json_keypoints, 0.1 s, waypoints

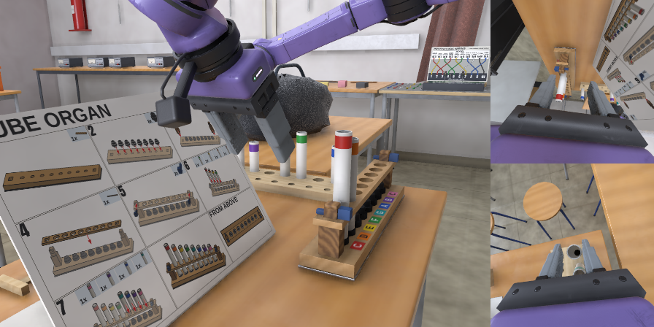R 771 -269 132, 57 1 -82, 2 -100 0, 38. L 380 180 216, -7 -57 -82, 99 -11 0, 62. Base. Camera 117 603 330, 54 -80 -27, -83 -55 -2
{"right": {"points": [702.4, -270.4, 230.3, 770.1, -240.5, 131.5, 771.1, -298.3, 131.7]}, "left": {"points": [388.2, 248.3, 314.4, 420.7, 175.4, 216.0, 339.6, 184.5, 216.3]}, "base": [0.0, 0.0, 0.000]}

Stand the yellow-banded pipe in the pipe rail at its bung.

{"right": {"points": [702.8, -270.8, 224.5, 770.8, -241.5, 125.8, 771.1, -298.6, 125.6]}, "left": {"points": [388.3, 248.5, 314.4, 420.7, 175.5, 215.9, 339.6, 184.7, 216.3]}, "base": [-0.3, 0.0, -0.001]}
